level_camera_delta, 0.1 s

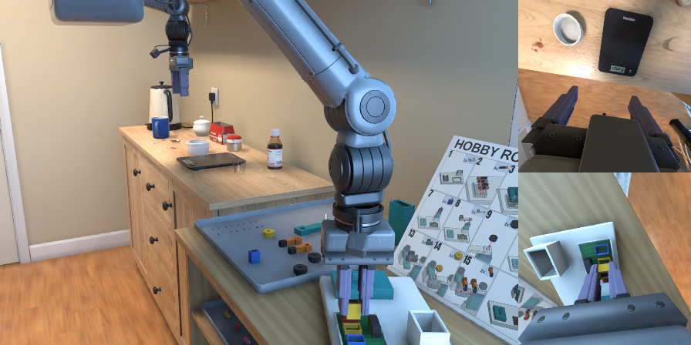R 137 366 618, 1 100 1, -100 1 2, 19. L -279 158 1689, 0 100 0, 42 0 -91, 94. Base. Camera 441, 0 26 97, 100 0 0

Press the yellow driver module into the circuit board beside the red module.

R500502501500500501481 B500500500
